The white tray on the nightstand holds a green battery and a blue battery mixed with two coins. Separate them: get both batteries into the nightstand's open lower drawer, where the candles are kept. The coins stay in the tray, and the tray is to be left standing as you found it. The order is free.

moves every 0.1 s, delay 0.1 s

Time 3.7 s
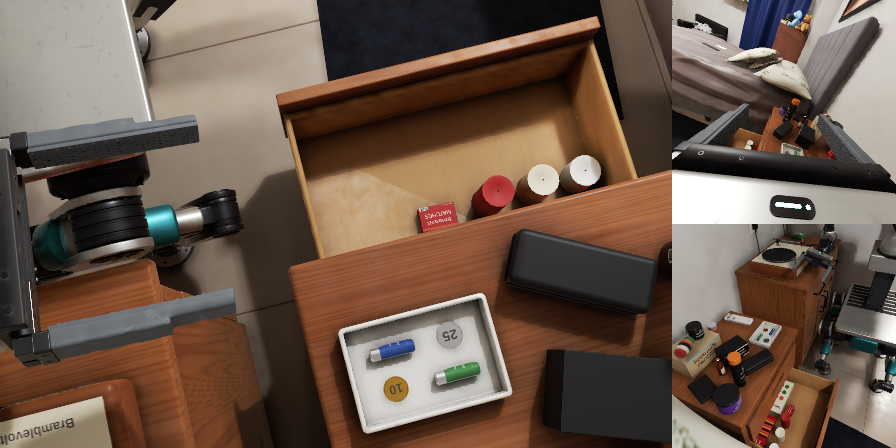C581 R478635272596516522526475407128e402536262

hold
R502498498500501502500
R506494495501502505494
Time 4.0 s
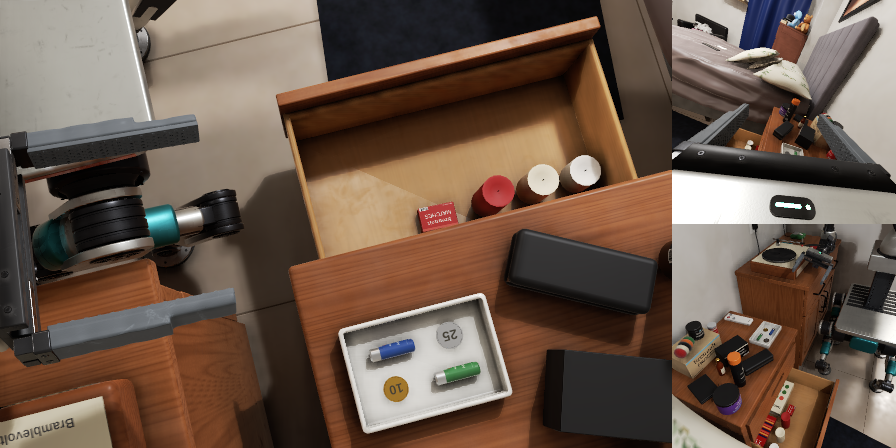C581 R478635272596517522526476406128e402535262

R512488492503504508500
R516484488504506512495
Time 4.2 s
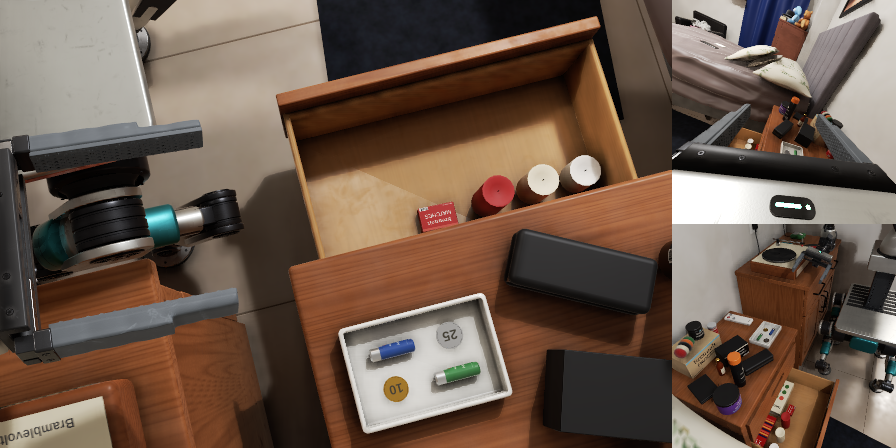C581 R479634271596519521525477406122e402534264

R521481485505508515500
R524479482505510518494
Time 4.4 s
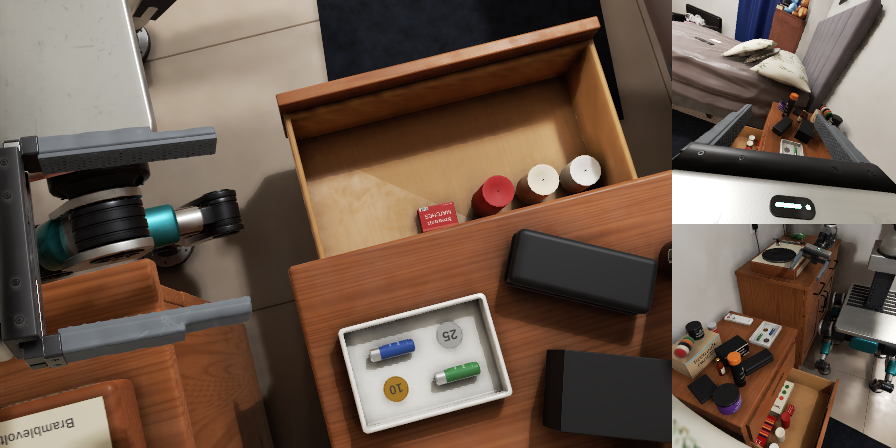C581 R482631269595526518523481405117e403528268

R527479481506511519500
R529480480506513520493
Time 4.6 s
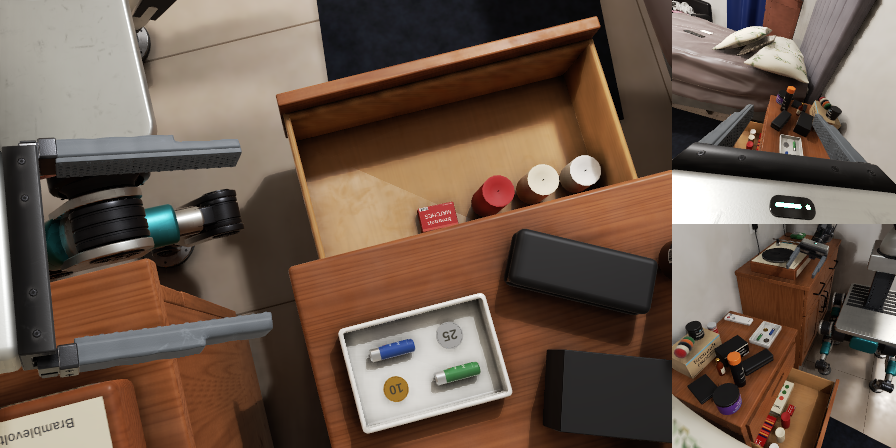C581 R486627266592536514519487403111e403520277

R529483480506514519500
R529485480505516518493
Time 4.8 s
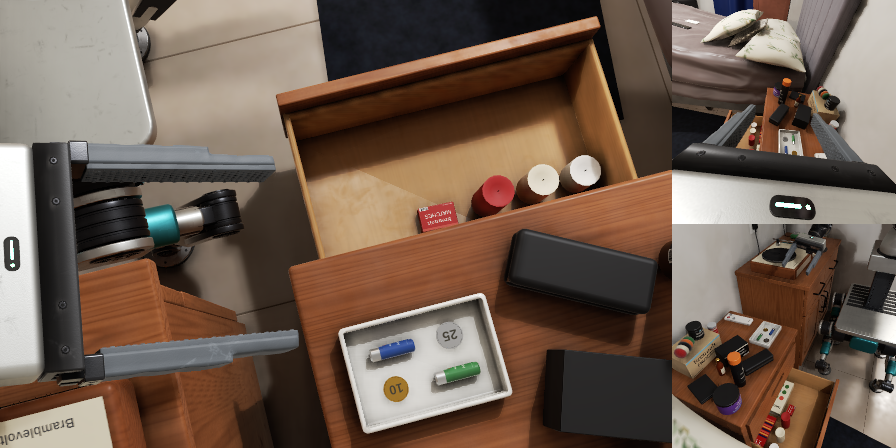C581 R493623262587549507511494401104e403512289

R529490480505517517500
R529494481504518516493
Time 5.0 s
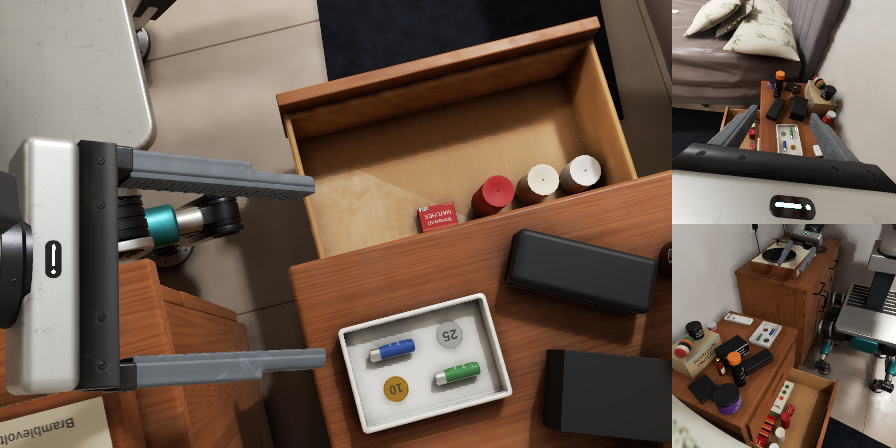C581 R496622259583556502505497400097e403510292

R529499482504519515500
R529503483503520514493
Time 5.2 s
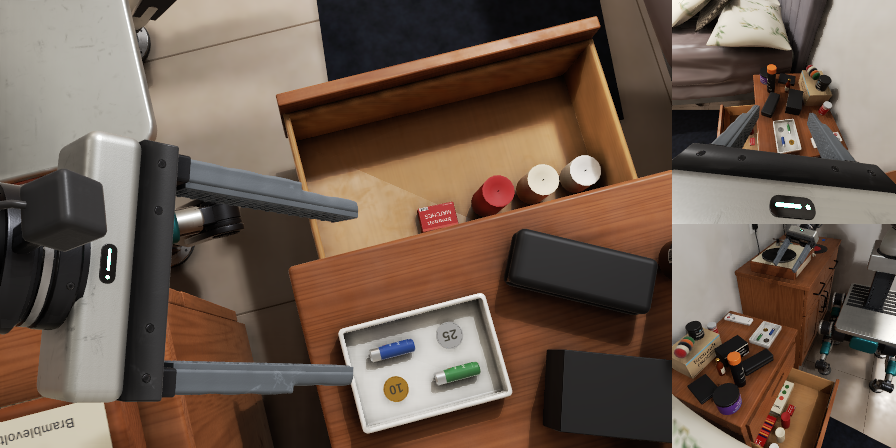C581 R502621256577563495494499400090e404508296

R529509484502522512500
R527514486501522510500
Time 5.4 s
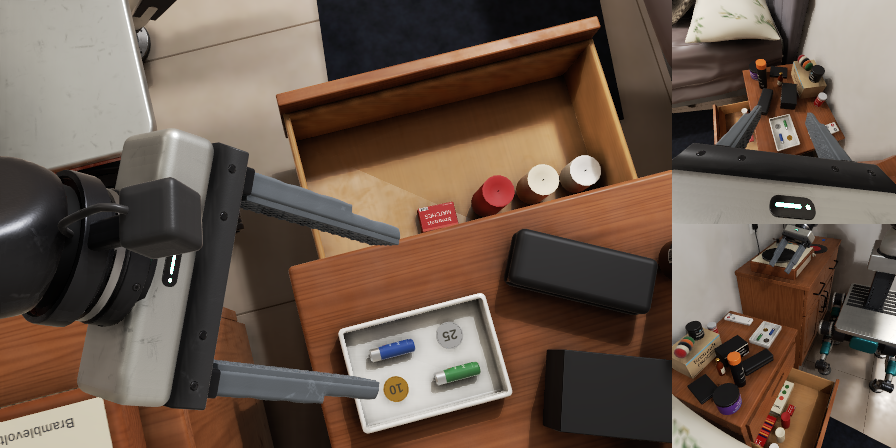C581 R508622253569571486479500402083e408509299

R526520488500523508493e522515489
R525524489499523506500e522521480
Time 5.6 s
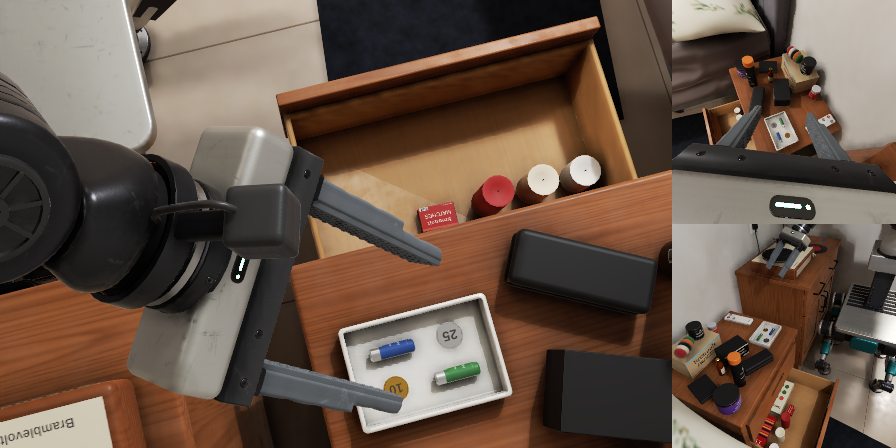C581 R511624251564574479469500405076e411510299

R524528490498524504495e527525481
R523530491497524502500
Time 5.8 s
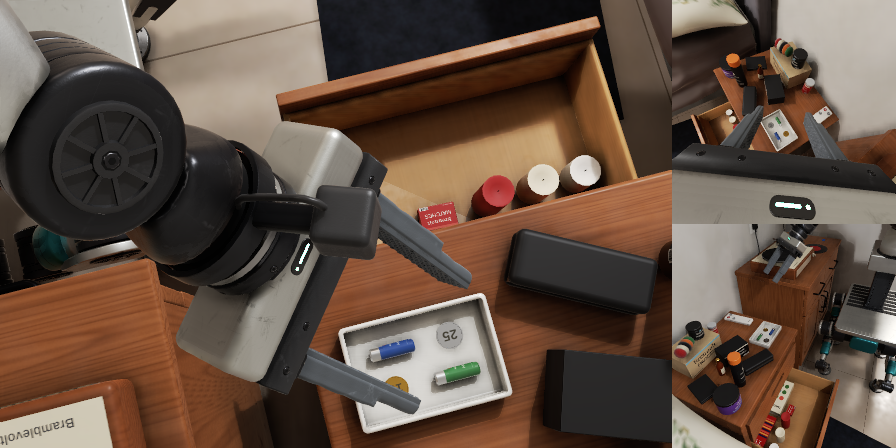C581 R516629249557576470456498410071e415513296

R521534494496524500495
R518538497495524499500
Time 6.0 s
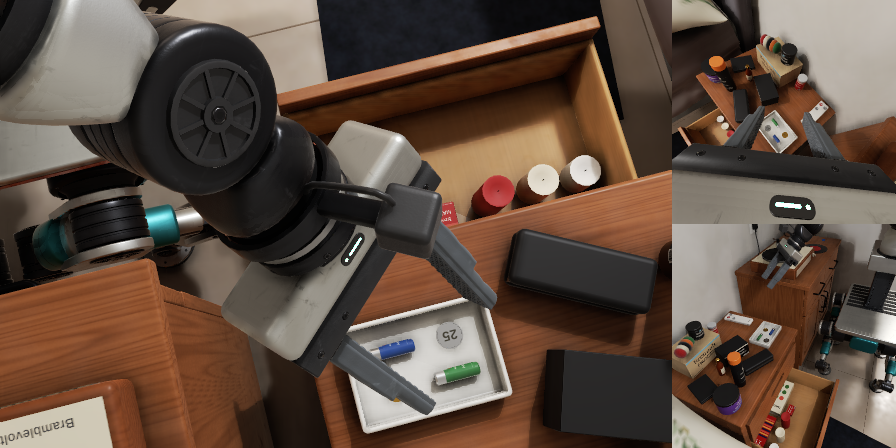C581 R521636248550576459441495419066e424521293

R515540499494524497497
R513541500493524496500
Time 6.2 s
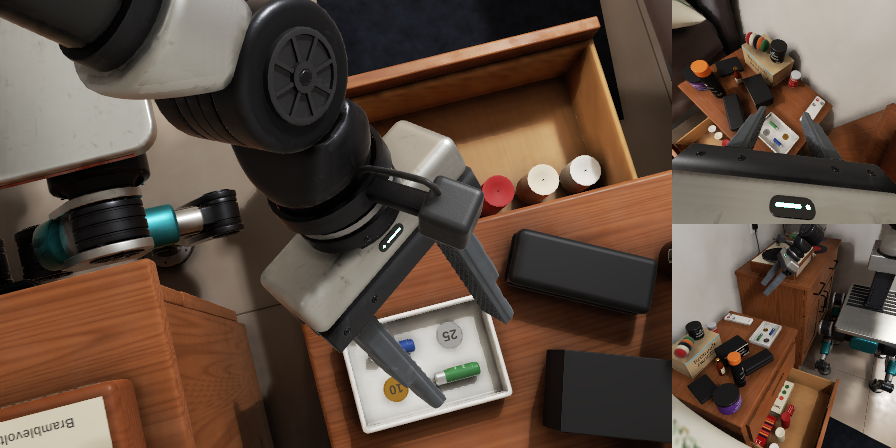C581 R523641247546575452432494427063e428524293

R511542501493523495497
R509543504492522494500
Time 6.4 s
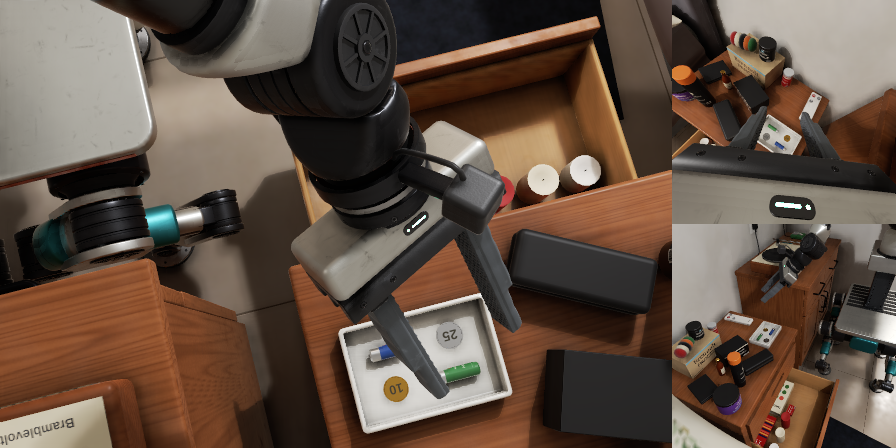C581 R526650247538571441420493440060e439535294

R507542505492521493500
R505539506492520493500
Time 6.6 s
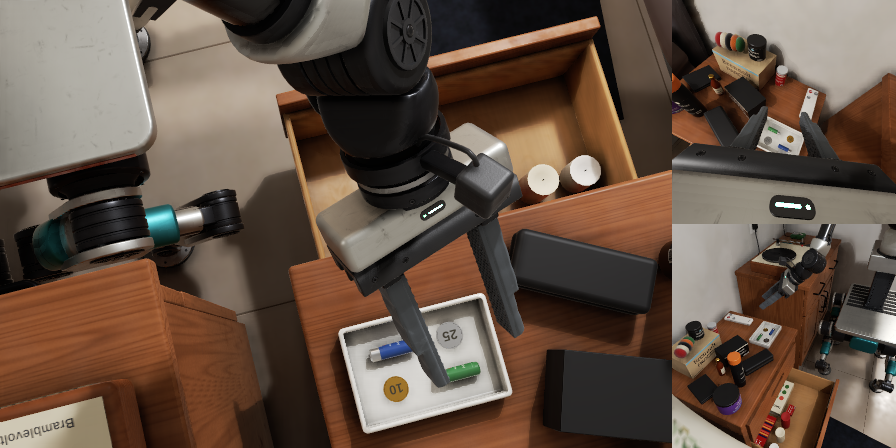C581 R527658248533567433413494451060e447543297

R503534505493518493500
R502528506495515494500
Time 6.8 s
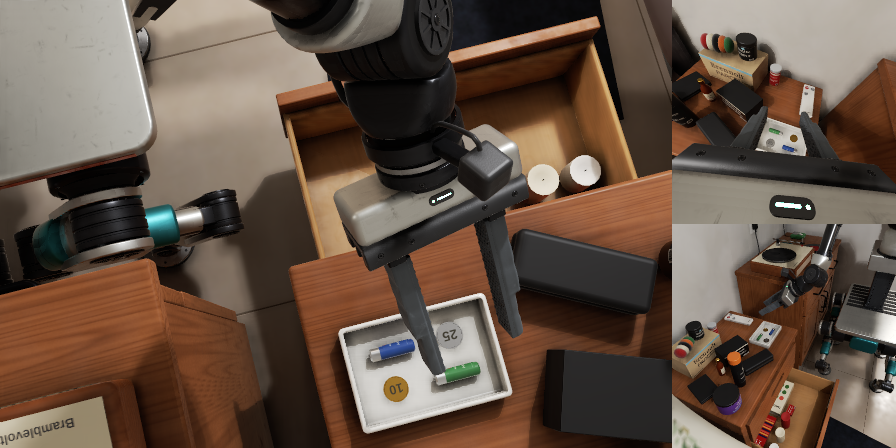C581 R528664249527562427407496462060e453552300

R501522505496512495500
R500516504497508496500
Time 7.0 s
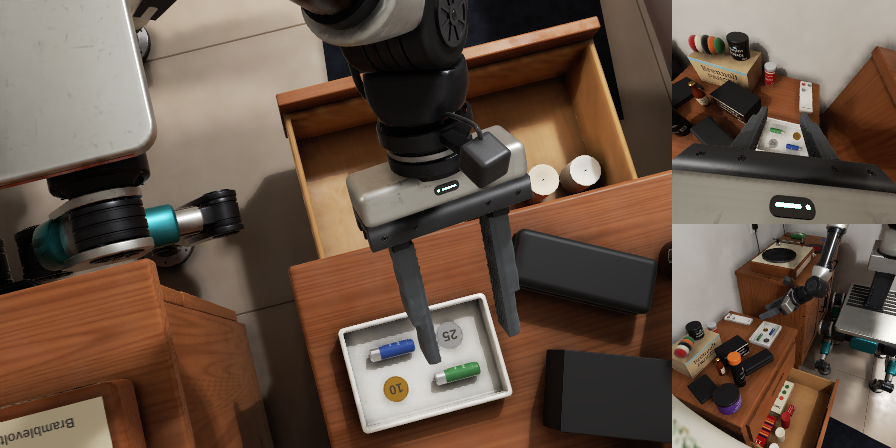C581 R528668250523560423405498470060e456558302

R500511502497505497500
hold
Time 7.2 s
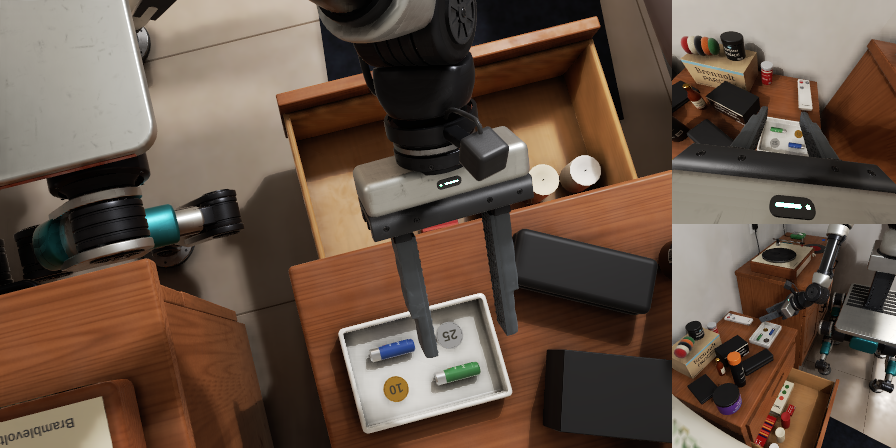C581 R528670250522558422404500473060e457560303

hold
hold
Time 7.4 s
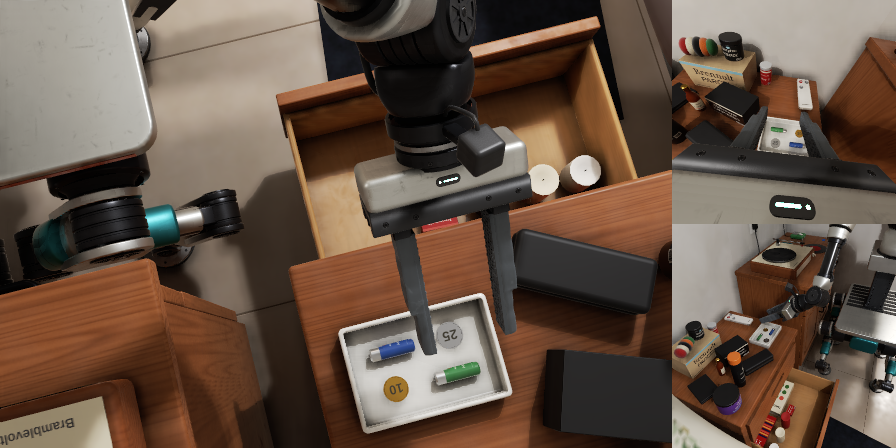C581 R528671251521557421403500474060e458562304

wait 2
R500504500e499505497
R500512500e499513497
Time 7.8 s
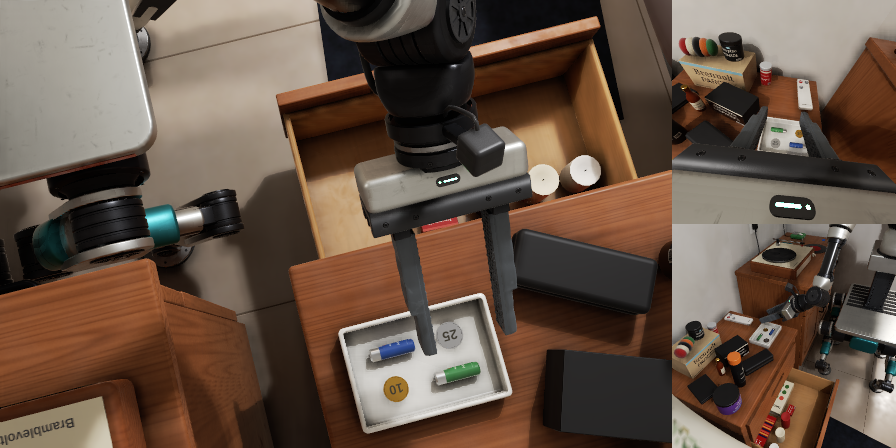C581 R528671251521557421403500474060e458562303

R500522500e499522497
R500529500e501528499
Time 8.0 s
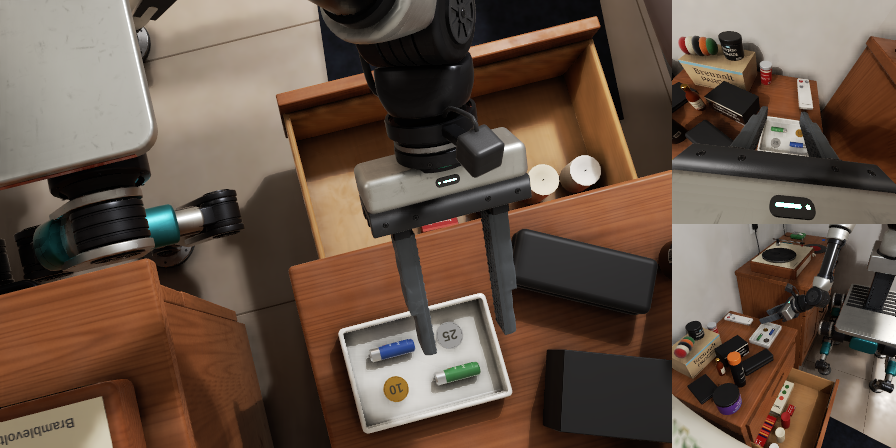C581 R528674251521557421403500474060e458566303

R500530500e501529500
R500530500e501529500
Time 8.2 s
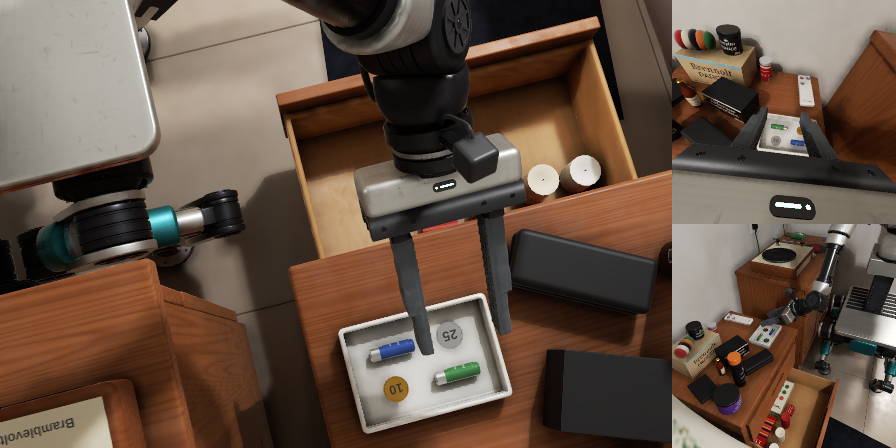C581 R528679251521557421403500474060e458571303

R500527500e500527500
R500527500e500526500
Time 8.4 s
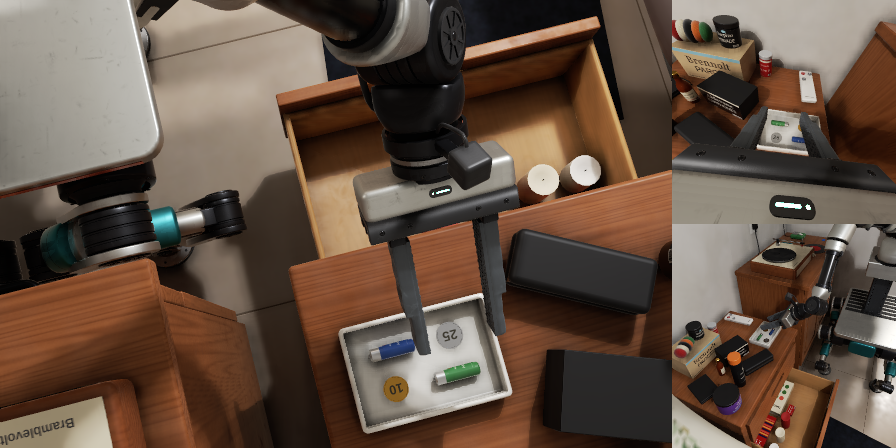C581 R528683251521557421403500474060e458573303

R500524500e500524500
R500521500e499521500
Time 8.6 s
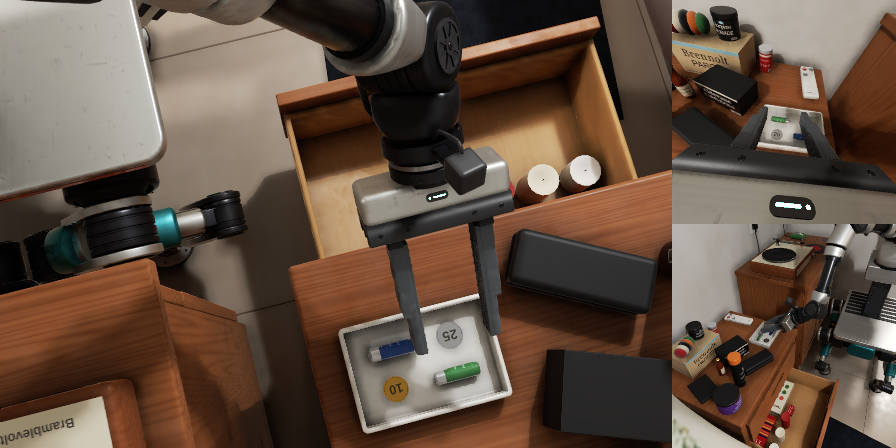C581 R528689251521557421403500474060e458580303

R500513500e498514500
hold
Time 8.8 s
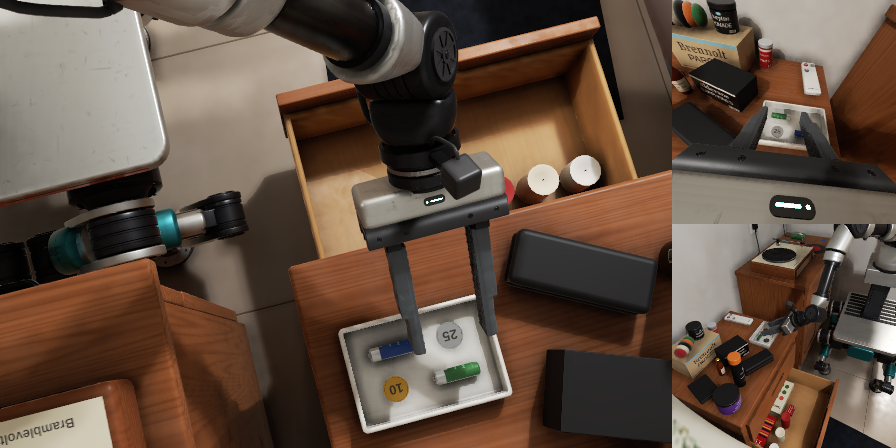C581 R528692251521557421403500474060e458582303

hold
hold
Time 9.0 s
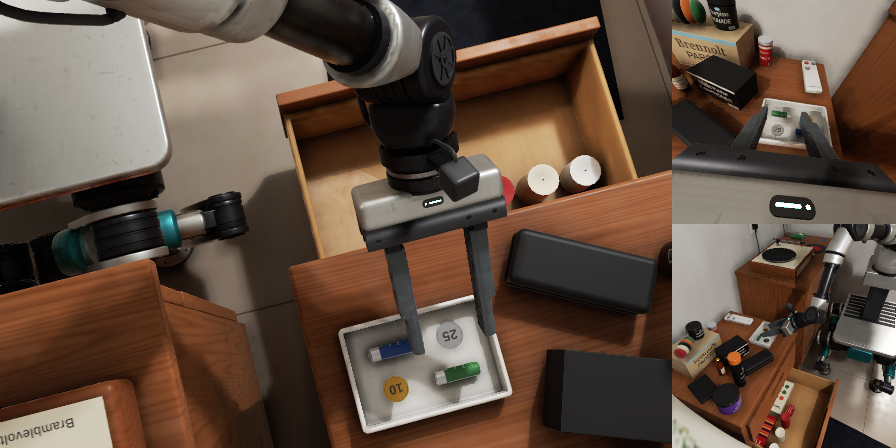C581 R528693251521557421403500474060e458584303

hold
hold
R502502495
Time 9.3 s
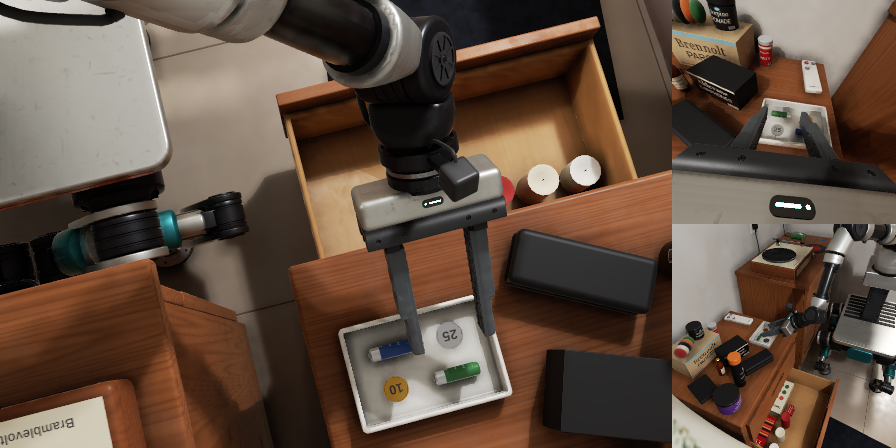C581 R528693251521557421403500474060e458584303

R504505488501501500497
R506511480
